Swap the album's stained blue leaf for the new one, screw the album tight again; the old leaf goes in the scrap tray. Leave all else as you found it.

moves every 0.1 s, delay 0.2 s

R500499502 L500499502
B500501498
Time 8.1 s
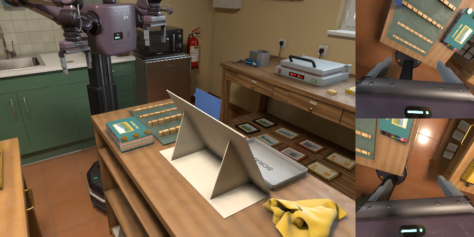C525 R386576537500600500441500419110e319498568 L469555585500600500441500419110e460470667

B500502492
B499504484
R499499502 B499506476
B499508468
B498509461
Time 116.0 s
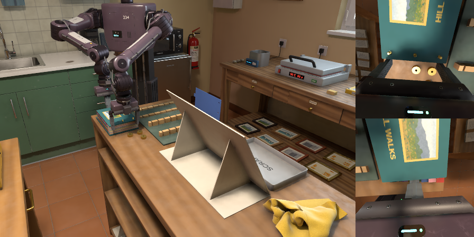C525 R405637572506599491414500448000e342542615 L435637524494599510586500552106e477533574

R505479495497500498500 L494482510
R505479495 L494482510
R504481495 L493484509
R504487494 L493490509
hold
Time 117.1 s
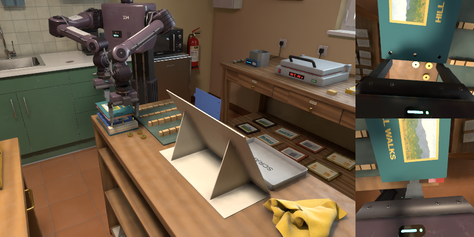C525 R405628573505599491415500448000e342538615 L436628524494599509585500552106e482527575

R533496519 L522499533
R534497520e517501495 L523500535
R533497520 L522500534
R533497519e521499495 L522501534
R533497519e523493495 L523501534
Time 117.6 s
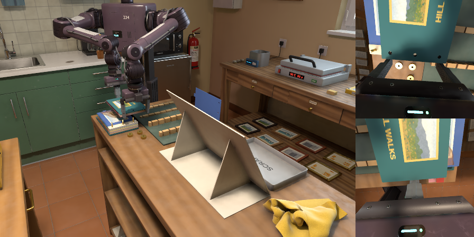C525 R418628583505599491415499448000e348539613 L448628535494599509585500552106e498525579

R534497520e524495496 L523501535
R532500519e524501497 L522503534e527510516
R526509513 L516512528e520516512
R519517506 L509520521
R511522499e508520502 L501525515
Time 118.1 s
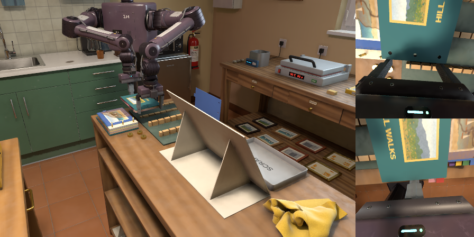C525 R435630598505599491415499448000e363539611 L465630550494599509586500552106e519528589

R505524496 L496526511
R504519494 L494521510
R504511495 L494514510
R505504495 L495506510
hold
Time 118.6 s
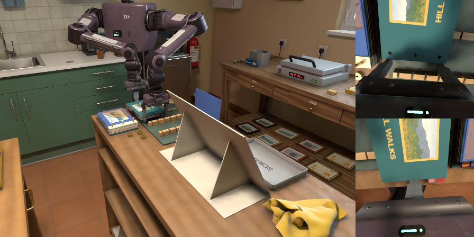C525 R437641600505599491415500448000e365547612 L467641552494599509586500552106e518532588

L495500509
hold
hold
R501497499 L497500504
R499495503 L500498500
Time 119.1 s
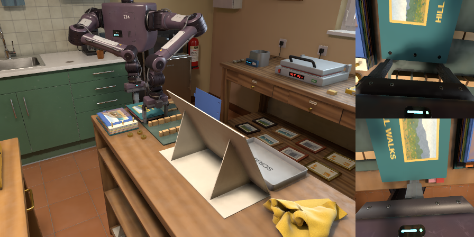C525 R438643601505599491415500448000e365548612 L468643552494599509586500552106e517533588

R497487505 L502490497
R496476505 L501481496501499501500
R495465501501500501500 L496475497502494499500
R491460495503500502500e495470497 L489474496503487498460
R477473482504500502500e488462498 L480477495504480497460
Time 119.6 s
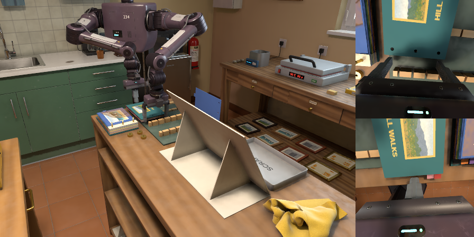C525 R437637602507599488414500448000e362546612 L468639550492599512586500552106e518531588

R463490470503500502500e479473502 L475482495506475496460
R457499464502500501500e473487504 L469487494507470495500
R456500463502500501500e475493505 L466491495508468494500
R457499464502500501500e481495505 L466492496507467495460e470503486
R459499466502500501500e486496504 L468491496507467495460e469500488
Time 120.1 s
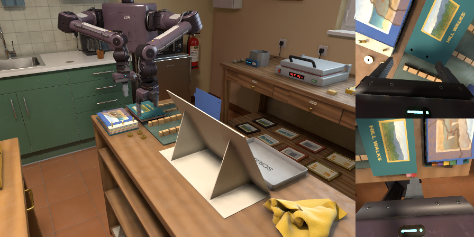C525 R420626587504600494414500448000e350531613 L455628547493598519552487585088e506530581

R463500469501500502500 L468490495507467495460e469497488
R468502474501500502530 L467492496507467495460e469499490
R481503485502500501500 L466492495507467495460e468501492
R493506496502500501500 L467492495507468495460e470500493
R499511501501500501500 L471492496506472496500e473501496
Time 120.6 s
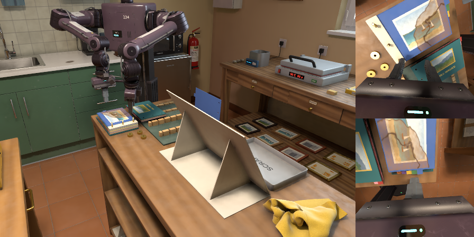C525 R400627570501600498414500448000e345529614 L436624543488596527490472595033e491529576

R500514502501500501500 L478493497505478496500e477500496
R499509503 L487496500503487498500e485500498
R499502502
hold
hold
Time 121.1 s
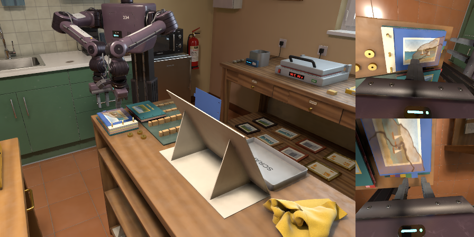C525 R399632570500600501415501448030e348532613 L425621541483594530452466581000e483529575

R500508502
R499516502
R499516502
R500510502499500500500
R500504502
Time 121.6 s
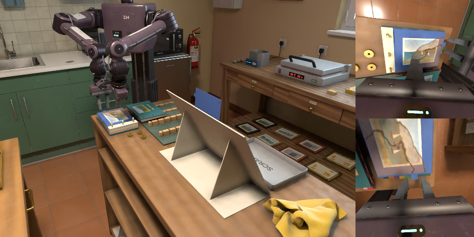C525 R399636570500600501415500448030e348534613 L425621541482594530452465581000e483529575

L500499502
hold
R499499502500500500477
hold
hold
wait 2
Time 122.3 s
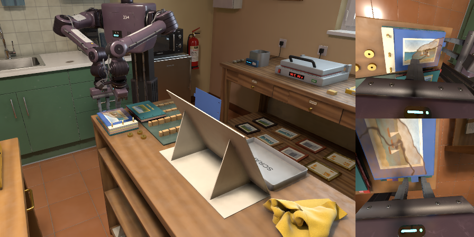C525 R399639570500600500415500448030e348536613 L425621541482594530452465581000e483529575

hold
hold
hold
R499493501
R499486501
R500482501
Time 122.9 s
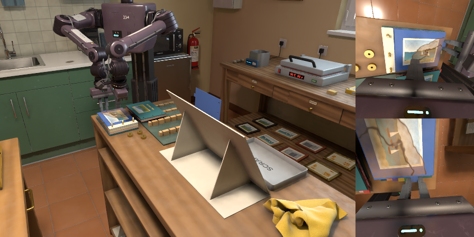C525 R399639570500600500415500448016e348536613 L425621541482594530452465581000e483529575

R500481501
R500481502
R500483501
R499490501
R499496502
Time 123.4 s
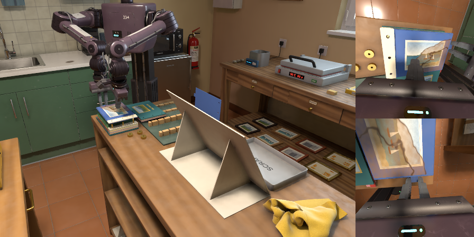C525 R399630570500600500415500448016e347532613 L425621541482594530452465581000e483529575

hold
hold
R495499509 L497502505
R490499517 L495506508
R488501521 L495509508
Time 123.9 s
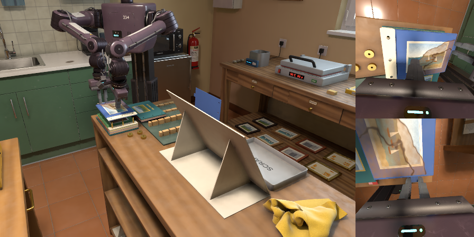C525 R399628570500600500415500448016e346530614 L424621541482594530452465581000e483529575

R488503520 L497511506499499499500
R492510514e492503503 L498514504
R496516508 L500516502500500500500
R499518504 L501518501
R499517501 L500517501
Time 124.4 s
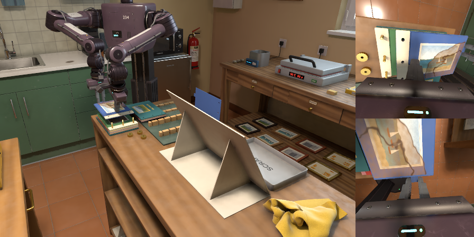C525 R394632579500600500415500448016e338532617 L423629543483594529451466580000e482533575

R499513501 L500514502
R499509502 L499510502
L499507502
L500505502
R499499502 L500503502
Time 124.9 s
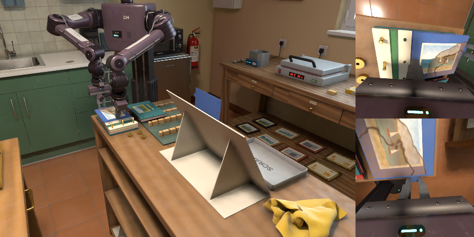C525 R394639579500600500415500448016e339536616 L423636543483594529451466580000e480537575

R499499503
R498499505
R496499506
R495499508
R494499510
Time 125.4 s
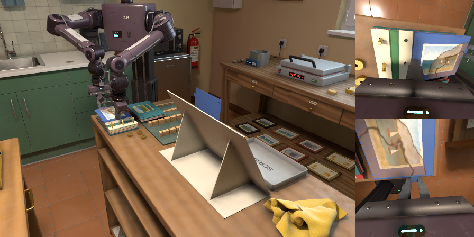C525 R393639580500600500414500448016e338536617 L423637543482594529452466580000e480538575

R493499512
R491499514
R491499515
R491500515 L500498501
R494500510 L501491501497500499500
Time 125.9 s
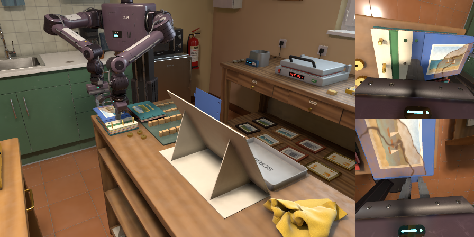C525 R389639586500600499415500448016e332535619 L423637543482594529451466580000e480538575

R497499505 L501485500494500497540
R498493506e499493500 L503483496489500493500
R496487508 L506484493485500491500
R495485508 L506483492484500490500
R495488509 L505484493485500491500
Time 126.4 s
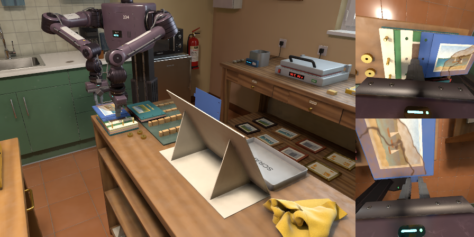C525 R387636590500600500415500448016e329533621 L424631541491599514449484584008e484532575

R497492505 L503490496491500494500
hold
hold
hold
hold
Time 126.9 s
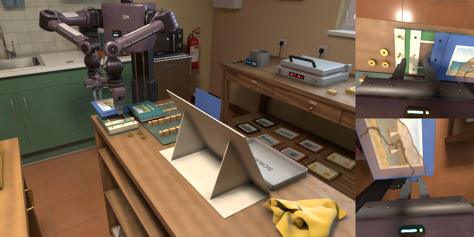C525 R386633592500600500415500448016e327531622 L426627538500600500448500586040e484528575

hold
R501490501 L511485502e507491502
R503479498 L525471502e522483506
R507471494 L538468502500497500500e531484509
R511469491500499500500e511477496 L547472502500493500500e537488513
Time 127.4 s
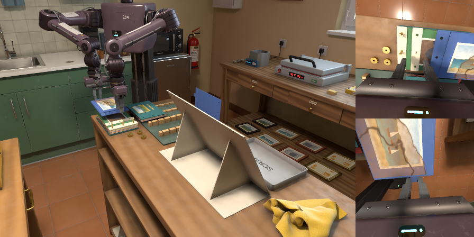C525 R386630592500600500415500448016e327530622 L429622538500600500448500586040e486526576

R515470487500494499500e518471494 L552478501500491500500e539492516
R518474484501488499500 L554484502500490500500e538497517
R519478480501484499500 L555486501500489500500e536499519
R520482478500483499500 L554487501501489500500e533501520
R521483478500483498500 L554487502501489500500e529499521
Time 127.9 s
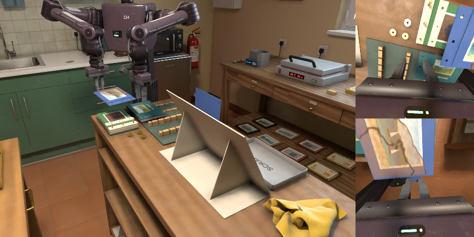C525 R395614583500600502424501435016e337517619 L460609538500600499434500575040e513520587

R522484478500483498500 L554487503500489499500e526496522
R522484479500483499500 L553486503500489499500e523499521
R521484479500483499500 L550487502500490499500e520503519
R518487482501485499500 L541490502500492499500e514504514
R514490486500489499500 L528492501500494500500e507501508
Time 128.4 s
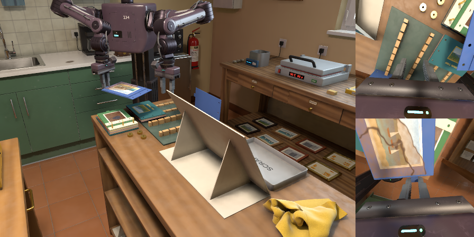C525 R407605570502600504450504413016e353512615 L490603539500600500420500560040e529520600

R506494492499494499500 L513496501e502498503
R500497499
R498499502500500499500
hold
L500499502
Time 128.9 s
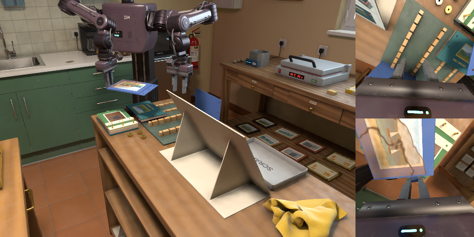C525 R411603566502600504460505408016e359511615 L497601538499600500417499556040e532521603

hold
R501499502
L500498501
hold
R499500502
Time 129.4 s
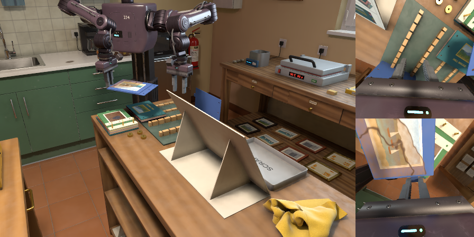C525 R412603566502600504460505408016e360511615 L498601538499600500417499556040e532521603

L499499502
hold
B498501499
B494505497
B487510493
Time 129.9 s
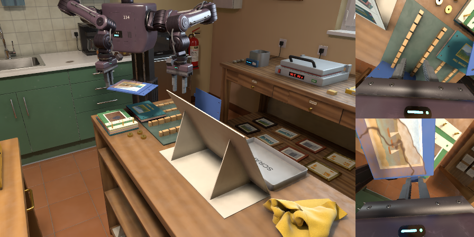C525 R412603566502600505460505408016e360511615 L498601538500600500417500556040e532521603

R501498503500500500500 B480516489
B473521486
B467526483
B462530481
B458534478
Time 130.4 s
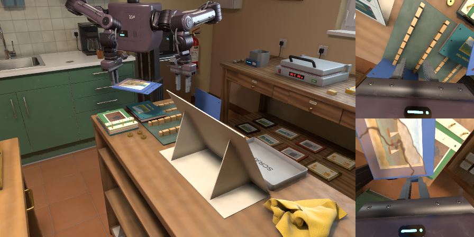C525 R419603575502600505456505410016e370511626 L504601544500600500420500560040e542521607

B454537476
B451539474
B449541473
B448542472
B447543472
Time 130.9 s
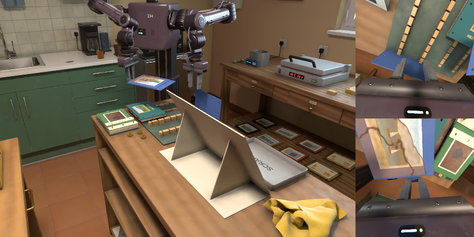C525 R438603593503600504448505415016e394511649 L519601554500600500426500567040e562521613

B448542473
B449541473
B451539474
B455536476
B459533479
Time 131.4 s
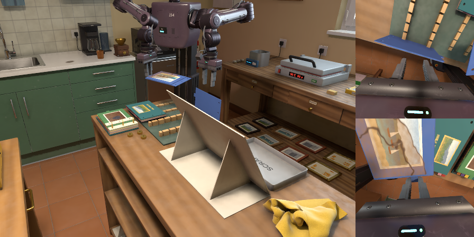C525 R458603610503600504440505421016e416511668 L535601563499600500433499574040e581521618

B464529481
B469525483
B474520487
B481514490
B488509493
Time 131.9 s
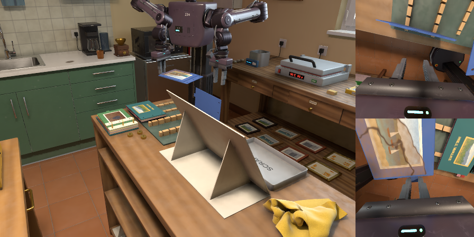C525 R476603622503600504433505426016e442511685 L549601569499600500439499579040e601520620

B494504497
hold
hold
hold
hold
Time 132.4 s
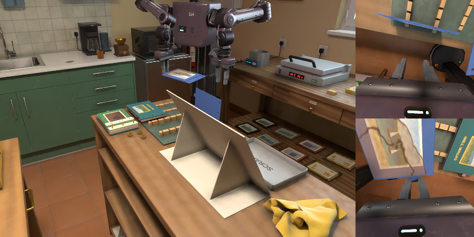C525 R478603624504600504432505426016e445511687 L551601570500600500440500580040e604520620

hold
hold
hold
hold
hold
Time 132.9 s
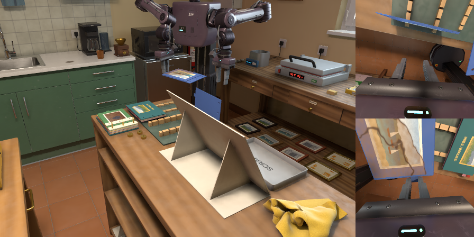C525 R478603624503600504433505426016e445511687 L551601570499600500440499580040e604521621

R500499502 B500501500
B501504499
B502509498
B502513497
B503516497
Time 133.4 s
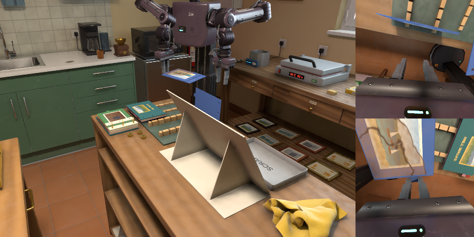C525 R479603623504600504432505427016e446511686 L552600569500600500440500580040e605521619

B503519496
B504523495
B505526494
B506529494
B506532493
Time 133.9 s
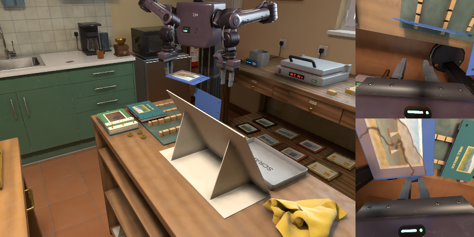C525 R484603616503600504431505428016e452511681 L556601561500600500441500581040e609521612

B506535492
B507539491
B508541491
B508544491
B508546490
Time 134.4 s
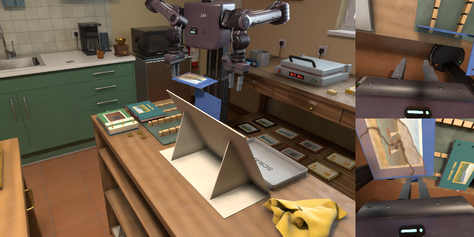C525 R494603603504600504429505430016e463511669 L564601546500600500444500583040e618521595

B509548489
B509549489
B509551489
B510553488
B511554488
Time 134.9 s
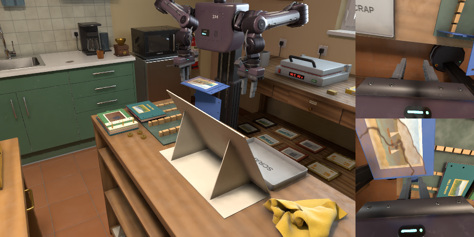C525 R508603582504600504426505433016e481511648 L575601522500600500447500585040e633521567

B510555488
B510556488
B511557488
B511557487
B511557487
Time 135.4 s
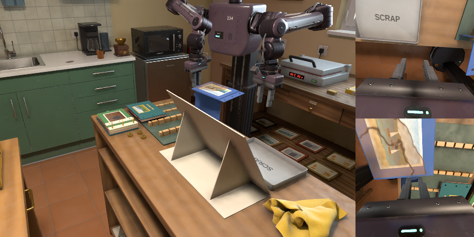C525 R522603559504600503423505437016e498511626 L586601496500600500452500587040e646521538

B511557488
B510557488
B510555488
B510554488
B510554488
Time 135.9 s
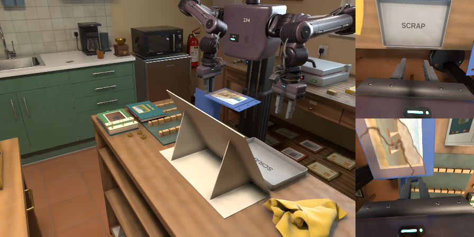C525 R533603538504600503420505440016e511511608 L595601471500600500455499590040e655521514

B510552488
B510550489
B509548489
B508547490
B508545490
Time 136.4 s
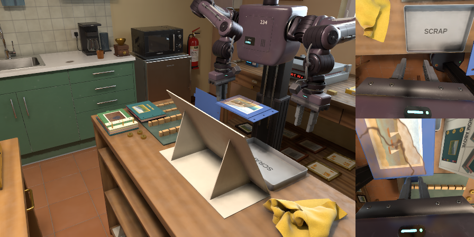C525 R545603513504600503417505444016e527511583 L603601444500600500460499592040e666521481

B508542491
B507539491
B507536492
B506533493
B505531494
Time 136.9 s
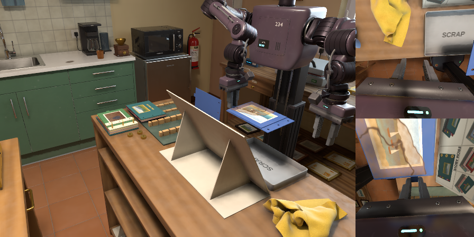C525 R552603497504600503415505447016e536511569 L608601426500600500463499593040e672521462

B505528494
B505524494
B504520495
B503516496
B502513497
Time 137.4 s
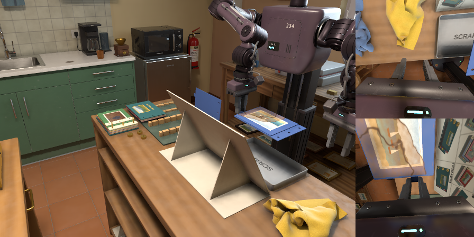C525 R557603485504600503414505449016e543511556 L611601412499600500465499594040e676521446

B501510498
B501506499
hold
hold
hold
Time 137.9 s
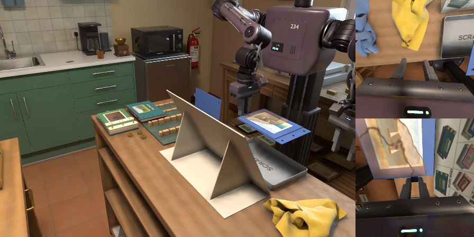C525 R559603480504600503414505450016e545511551 L612601407500600500466499594040e678521440

hold
hold
hold
R499513502
R497527503
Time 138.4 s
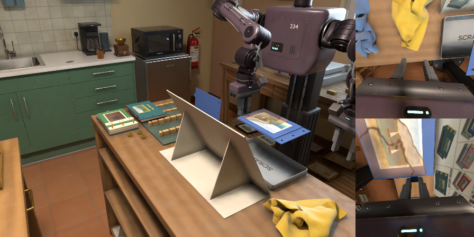C525 R559603481504600503414505450016e546511551 L612601408500600500466500594040e678521440

R496537504
R496542504499501500500
R496544504
R497542504
R498537503e504522493
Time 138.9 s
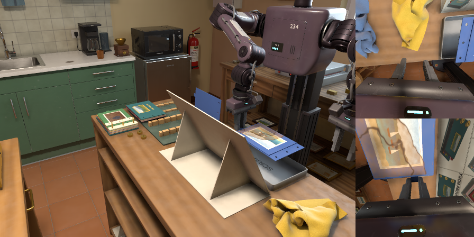C525 R557621481505600503413505450016e544520549 L612601408500600500466500594040e678521440

R500531502
R500527502
R501525502e504525496
R500518502e503520497
R500511502500500500515e505511497
